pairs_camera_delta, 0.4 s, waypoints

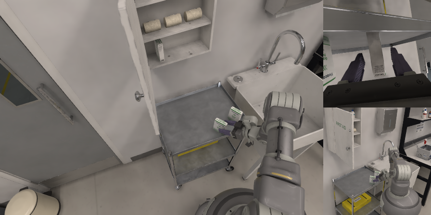R 365 112 1029, -64 -12 76, -62 66 -42, 60. Camera 997, -12 -60 -79

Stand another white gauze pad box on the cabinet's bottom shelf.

position x=-12 y=-5 z=+6 rotation rx=+0.7 ry=+0.1 rz=+0.4
